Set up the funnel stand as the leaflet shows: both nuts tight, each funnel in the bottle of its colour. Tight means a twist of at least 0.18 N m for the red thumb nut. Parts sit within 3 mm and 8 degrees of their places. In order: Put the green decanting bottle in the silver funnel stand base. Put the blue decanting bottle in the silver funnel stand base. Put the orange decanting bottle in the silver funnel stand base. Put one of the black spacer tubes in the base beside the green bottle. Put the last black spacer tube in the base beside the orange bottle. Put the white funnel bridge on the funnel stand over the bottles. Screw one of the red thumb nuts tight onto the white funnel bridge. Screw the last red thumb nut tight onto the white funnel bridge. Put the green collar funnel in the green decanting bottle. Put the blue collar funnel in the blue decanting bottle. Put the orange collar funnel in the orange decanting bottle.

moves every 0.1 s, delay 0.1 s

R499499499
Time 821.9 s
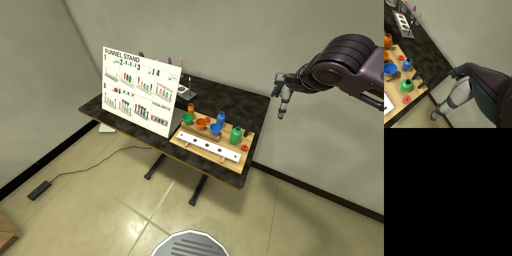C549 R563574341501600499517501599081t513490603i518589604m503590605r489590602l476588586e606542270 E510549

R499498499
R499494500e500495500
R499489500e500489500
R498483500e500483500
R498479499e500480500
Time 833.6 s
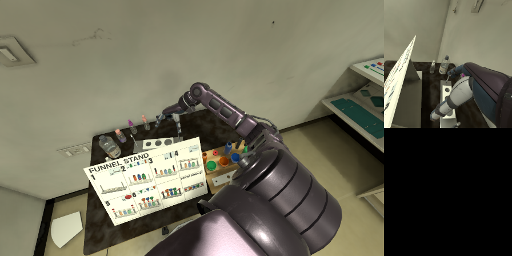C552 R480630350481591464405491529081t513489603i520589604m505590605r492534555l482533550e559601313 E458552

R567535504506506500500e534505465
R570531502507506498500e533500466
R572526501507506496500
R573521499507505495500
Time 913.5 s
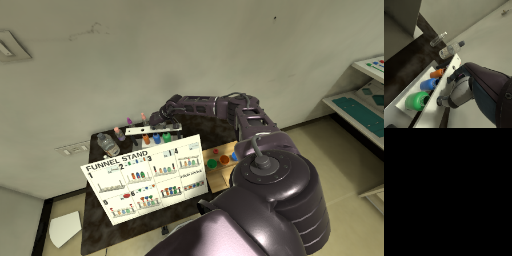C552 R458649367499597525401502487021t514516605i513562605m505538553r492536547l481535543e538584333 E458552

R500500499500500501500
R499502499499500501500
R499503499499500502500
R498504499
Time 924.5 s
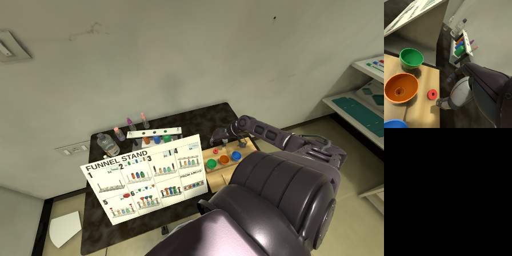C552 R531664353501600502402501519028t513511605i513567605m505536562r492534555l482533550e582591298 E458552

Rt500483499i504515500m499524537
Rt500483498i505514499m500544535
Ri503509498m501544519
Rt500494499i503506499m501530505
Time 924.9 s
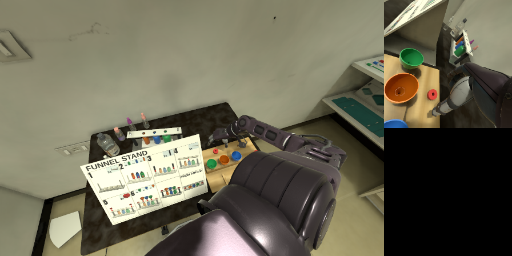C552 R531664353501600502402501519077t513491604i518586605m505575606r492534555l482533550e582591298 E458552

Rm501515499
Rm500506500
R499502499t500509501i500493501m500491500
R498509499t500514501i500488500m500488500
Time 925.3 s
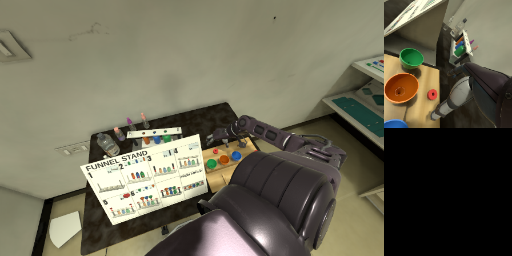C552 R531665352501600502402501519081t513492604i520585606m505587606r492534555l482533550e582591298 E458552

R498516499t500515501m500489500
R498522499t500512500i500495498m500488500
R499524500t500505500i500491499m500489500
R499523500t500506500i500494500m500495500
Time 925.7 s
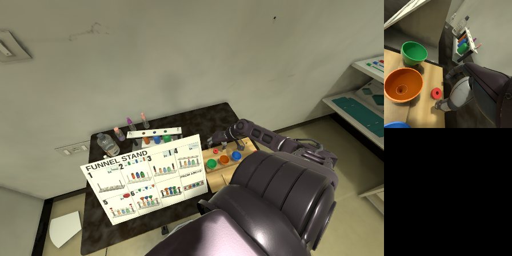C552 R530671352501600502402501519054t513507605i519575605m505572605r492534555l482533550e580595297 E458552

R499521500t500512500i500488500m500490500
R499516499500500500500i500488500m500488500
R499511499t500510500i500488500m500488500
R499506499t500510500i500489500m500494500
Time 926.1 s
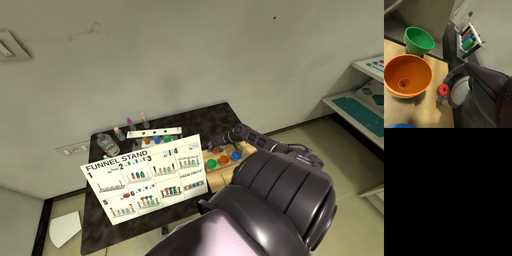C552 R530680352501600501402500519026t513519605i520558605m505558606r492534555l482533550e574602297 E458552

Rt500503500i500495500m500494500
R500500499t500502499i500500499m500498499
Rt501507498i500498499m500496498r500500499l500500499
Rt501513496i499496498m500495497r500500497l500500498
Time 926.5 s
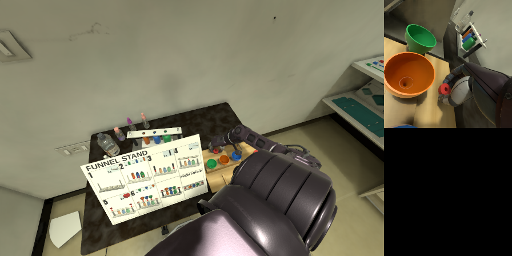C552 R530680352501600502402500519023t513520605i520556605m505555605r492534555l482533550e574602297 E458552

Rt501511497i499496499m500495498l501500498
Rt501508498m500496499l501500498
Rr500500498l501500498
Rr500500498l500500498
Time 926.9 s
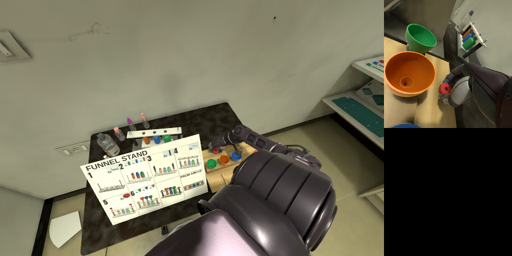C552 R530680352501600502402501519022t513521604i520556605m505555605r492534553l483533547e574602297 E458552

Rt500508498r500500498l500500498
hold
R498494500r500500498l500501498
R498486501
R495476503500501500500
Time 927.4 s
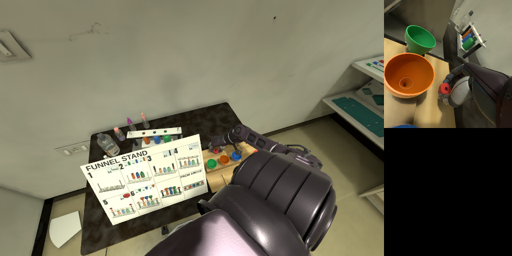C552 R530678353501600502402501519022t513521604i520556605m505556605r492534549l482533544e575601297 E458552

R492469506499502499500r500501498l500501499e512479510
R486463511498503499500e510476516
R481460515498503499500t500509498i500495499m500495498
R475459519498503499500r499501499l500501500
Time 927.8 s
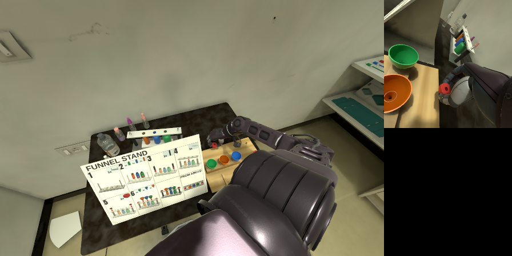C552 R526666356502600500403502522022t513521604i520556605m505556605r492535548l482534543e578594300 E458552

R470460522498503499500
R464463523498504500500
R461467522499505500500
R458472519500506500500
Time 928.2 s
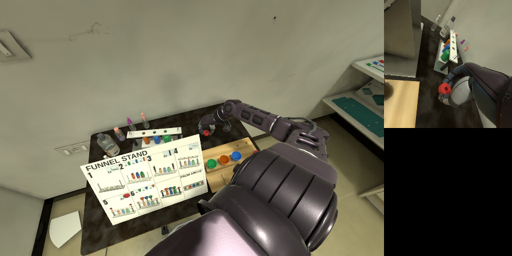C552 R512650365503600497404504528021t513521604i520556605m505555605r491536547l482535543e574588312 E458552

R454476516501507501500
R450481511502507501500
R449486507503507501500
R451494503503507501500t501511498i499495499m500494498
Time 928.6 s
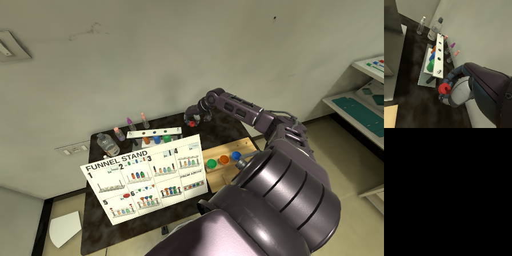C552 R493642371502600499407503537021t513521604i520556605m505555605r491536547l482535543e563592318 E458552

R457502501502506501500t501512497i499494499
R469511499502505501500
R483517498
R494515497501502500500
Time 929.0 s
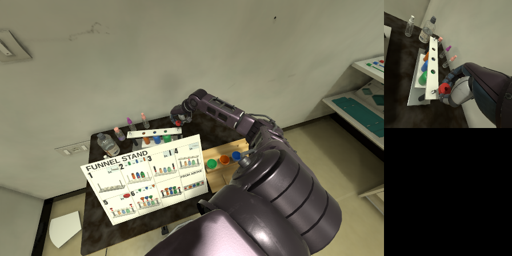C552 R481644371502600501410501543021t513522604i520555605m506555605r491536547l482535543e555597320 E458552

hold
R500501499
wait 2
R500500499
R500502498
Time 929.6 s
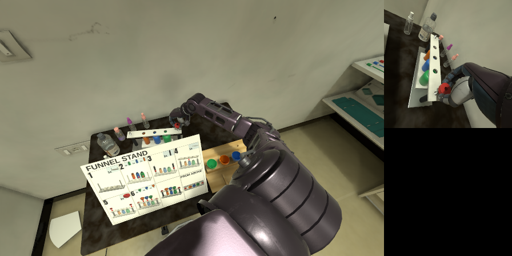C552 R480647371502600501410501544021t513522604i520555605m506555605r491536547l482535543e553599319 E458552

R500504497
R500505497
R500505498
R499505499
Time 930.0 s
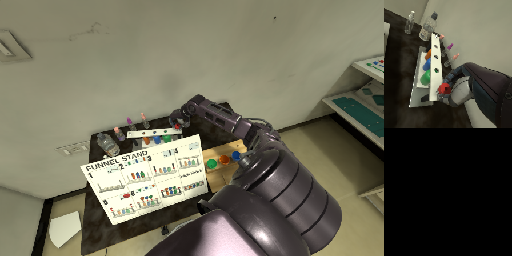C552 R481649370502600501410501544021t513522604i520555605m506555605r491536547l482535543e553599318 E458552

R499505499
R499505499
R499499499
hold
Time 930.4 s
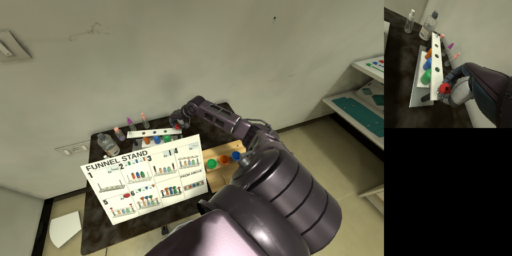C552 R480650371501600501410501544021t513522604i520555605m506555605r491536547l482535543e552600318 E458552

hold
hold
hold
hold
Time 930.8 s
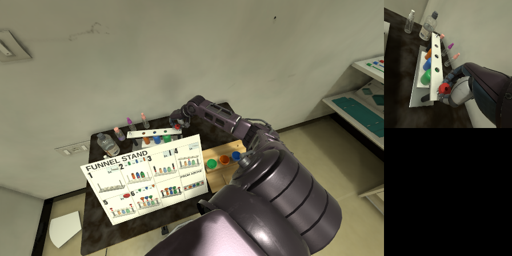C552 R480650370502600501410501544021t513522604i520555605m506555605r491536547l482535543e552600318 E458552

R499500498
hold
R499501498
hold
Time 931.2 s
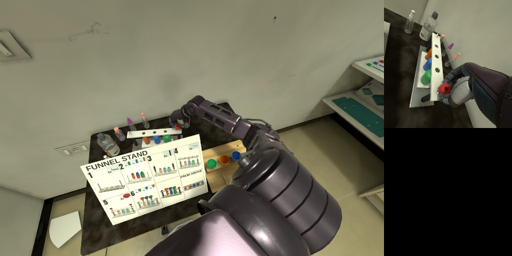C552 R480650370502600501410501544021t513522604i520555605m506555605r491536547l482535543e552600318 E458552

R500500498t502512498i498494498
R501500498
R501501499
R501500501
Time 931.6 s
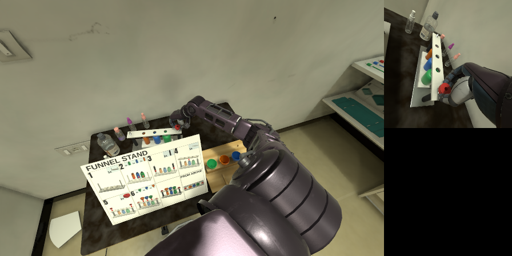C552 R481650370502600501410501544021t513521605i519555605m506555605r491536547l482535543e553600318 E458552

hold
R499499501
R498500500
R497501500
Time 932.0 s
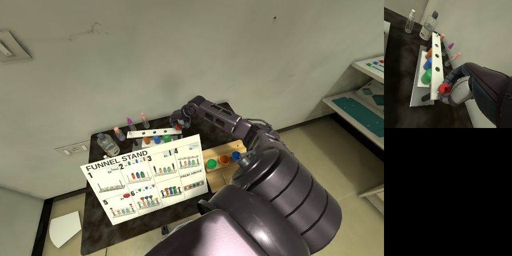C552 R481650370502600501410501544021t514521605i519555605m506554605r491536547l482535543e552600318 E458552

R497501499
R499501499
Rt499513496
R499501499
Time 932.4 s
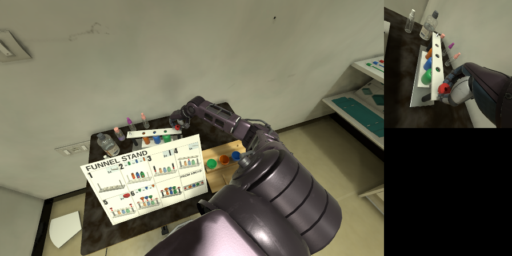C552 R480651370502600501410501544021t514521605i519555605m506554605r491536547l482535543e552600318 E458552

hold
hold
hold
hold
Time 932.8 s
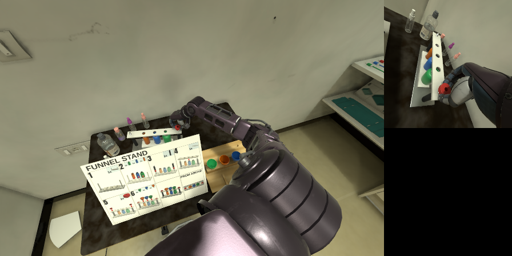C552 R480651370502600501410501544021t513521604i519555605m506554605r491536547l482535543e552600318 E458552

R499503500
R499505500
R499505499
R499504499
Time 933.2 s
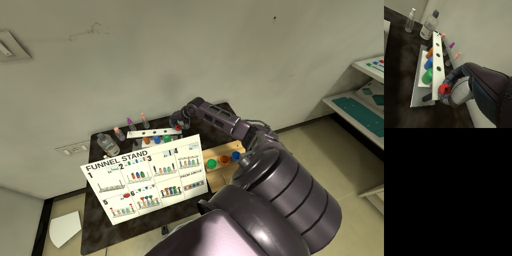C552 R480652370501600501410501544021t513521604i519555605m506554605r491536547l482535543e552601318 E458552

hold
R499501500
hold
hold
R499500500500498500500t500508498i500497499m500498499
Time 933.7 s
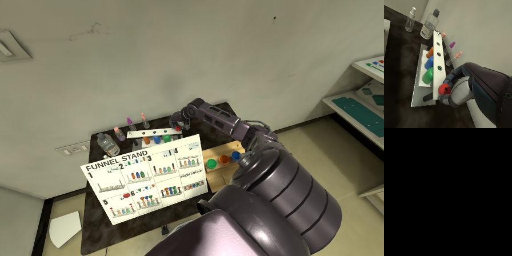C552 R480653370502600501410501544021t513520604i519555605m506554605r491536547l482535543e551601318 E458552

R499500500500494500500t500501500i500499500m500499500
R499500500500481500500t500498500i500502500m500502500
R500500500500468500500t500497500i500504500m500504500
R500500500500461500500t499495500i500506500m500508500r500499501l500499501
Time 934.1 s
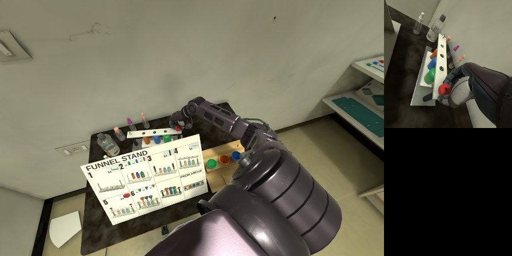C552 R480653370501600501402501522026t513518605i519557605m506556605r491536547l482535543e550599320 E458552

R499499500500459500500t499502500i501501501m500501501r500498508l501498507
R499499499500459500500t500512498i500496500m500494499l501498506
R499499499500462500500t500507500i500496500m500496500l500499505e467485519
R500499499500477500500t501507499i500497499m500498499
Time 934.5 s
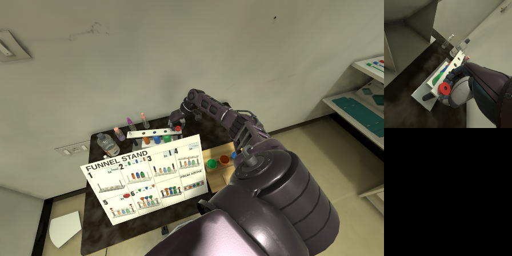C552 R481653370500600501403501474023t513520604i520557605m506555605r491534554l482533549e541597325 E458552

R500499500500496500500t501515496i499494498m499496498r500501498l500500499e499491506
R500500499500522499500r500500497l501500498
R500499499501542499500t500507499i500497500m500499500
R500499498501552500500t500507498i499496499r500500498l501501498
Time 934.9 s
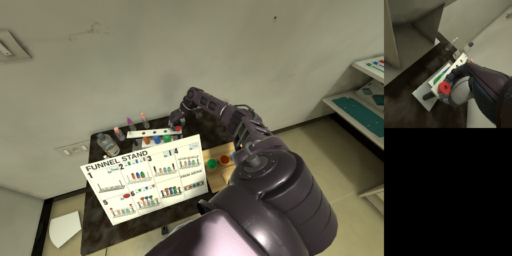C552 R481653370502600501402502479020t512522604i520557605m505554604r491534553l482533548e540593328 E458552

R499499497501553501500t501509498i499494499m500499500r500500498l501500498e533507482
R498499498500553501500m500498499r500500498l500500498e519517478
R498499498500552501500m500496499
R498499499500536501500t502504500i500498500m500499500
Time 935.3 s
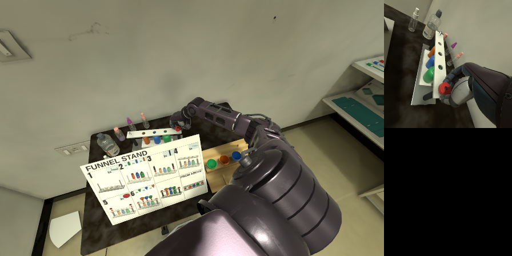C552 R481653370502600500417502556021t510522604i520556605m505554604r492534550l482533546e553598319 E458552

R498499499501514501500t501500500i500502500m500501500r500500501l500500501
R498499499500485500500t502498500i500504500m500504500
R499500499500463499500t502497500i500506500m500506500
R500500501500451499500t502497500
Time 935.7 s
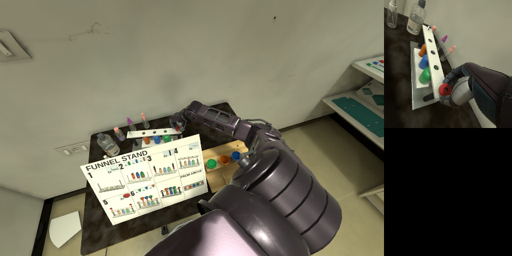C552 R480653370502600501412501548028t510518605i520560605m505558605r492534551l482533547e553597320 E458552

R501500501500448500500t502500500i500499500m500501501r500500502l500500502
R499499500499446501500t502506499m500499500r500500504l500500503
R498499499499445501500t502514498i499494499m500495499r500500502l501500502
R498498499500459501500t501504500i500498500m500499500r500500502l501500502
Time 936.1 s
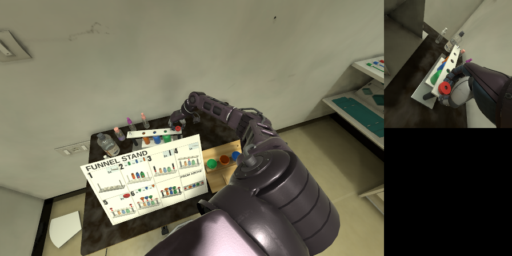C552 R481653370501600502403501477024t513522604i520559605m505558605r492534554l482533549e541594327 E458552

R498498498t501510498i500495499m500496499r500500499l500500499
R499499498500510499500t501518494i499491498m500493498r500500498l500500498e511498499
R500499498500535499500t501522492i499490497m500491497
R500499498500550499500i499490498m500493498r500500498l501500498
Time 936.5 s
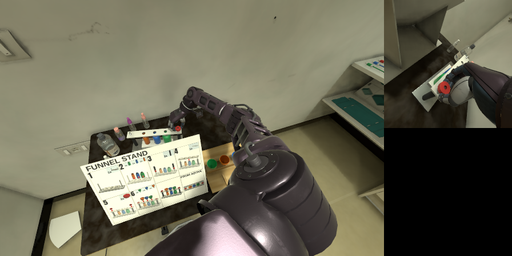C552 R481653370501600502404501473020t513523604i520557605m505554604r492534553l482533548e539593328 E458552

R498499497500554500500t502515496i499492498m500495499r500500498l501501498e535506482
R497499497500555501500t504515496r500500498e522520475
R497499498500556501500t504513497i499494499m500496499e508530471
R498499499501543501500t503507498i499498499m500498499
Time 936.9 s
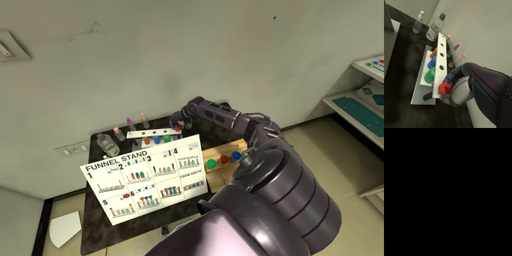C552 R480653370502600500415502553020t509522604i520555605m505554604r492534551l483534546e552599318 E458552

R498499499501520501500t502501500i500501500m500501500r500500501l500499501
R497500499501491500500t502499500i500504500m500503500
R498500499500467499500t502497500i501506501m500505500
R500500500500453499500t504496500i500506500m500506500r500500501l500500501
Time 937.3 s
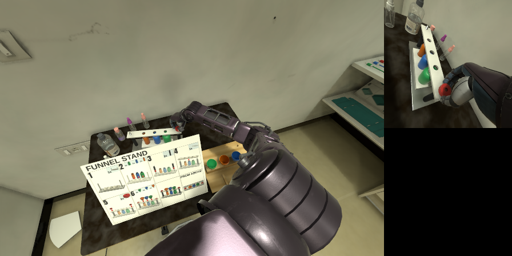C552 R480653370502600501414501551027t508519604i520559605m505557604r492534552l482533547e553599319 E458552

R501499501500448500500t505497500r500500502l500500501
R500499501500446501500t503504500i499498500m500500501r500500504l500500503
R499499499500445501500t502512498i499493499m500495499r500501502l500500502
R498498498500455501500t500504500i500497500m500498500r500500502l500500502e460490518
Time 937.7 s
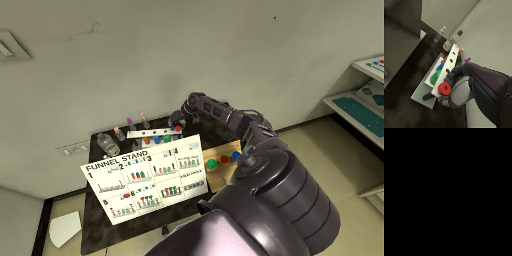C552 R481653370501600502401501490029t512519604i520561605m505560605r492533554l482533549e547595324 E458552

hold
R499499499500504499500t500510498i500497500m500498500r500500499l500500499
R501500499500531499500t501519495i499492499m500493498r500500497l501500498
R501500499500548499500t502524492i499490497m500491496
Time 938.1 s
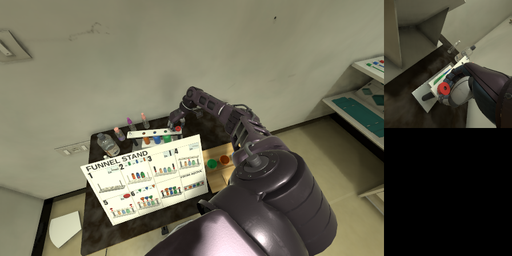C552 R481653370501600502403501477021t511522604i520557605m505555604r492534554l482533549e542594327 E458552

R500500497500555500500t503520493m500494497r500500498l501500498e539505483
R498499496500555501500t505519494i498488496m500494498r500500498l500500498e527515478
R497499497500554501500t507517495i498489497m500495499r500500498l500500498e513524475
R497498498501547501500t508515496i498491498r500500498l500500498
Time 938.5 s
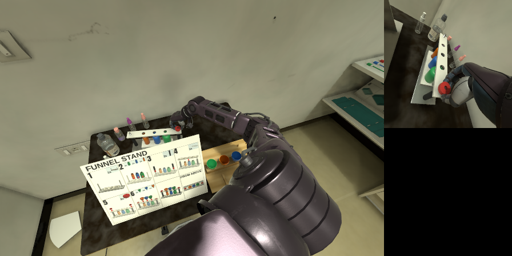C552 R481653370502600500409502541019t508524604i520556605m505554603r492533552l482533547e552596321 E458552

R497498498501528501500t509514497i499494499m500497500r500500498
R497499498501511501500t509512497i499495499m500498500r500500498l500501498
R497499499t509510498i500496499m500499500r500501498
Rt508508498i500497499m500501500
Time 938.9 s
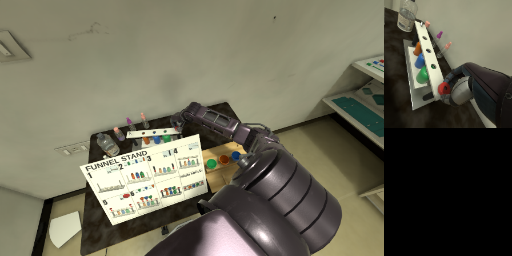C552 R481653370501600500428501569020t509523604i520556605m505554604r492533549l482534544e552602316 E458552

R499500499t507507499l500501499
Rr499501500l500501500
hold
hold
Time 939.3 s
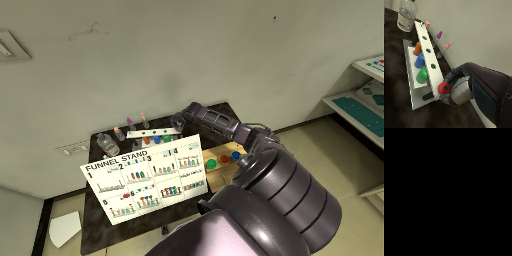C552 R481653371501600501427501569022t511522604i520557605m505555604r491535548l482535544e553602316 E458552

R499500499
hold
hold
hold
